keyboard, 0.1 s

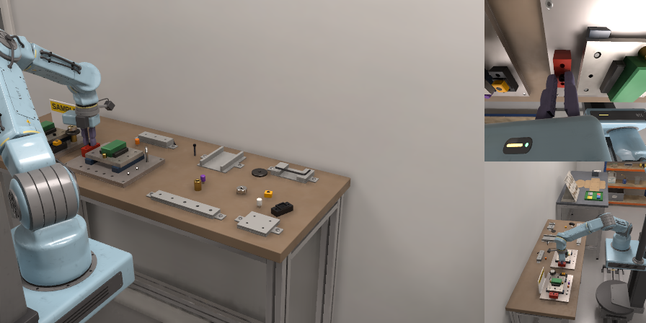R -455 686 1566, 0 100 0, 95 0 -30, 13. Base. Camera 743, 0 43 90, 100 0 0

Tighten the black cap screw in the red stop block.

> q1 z10
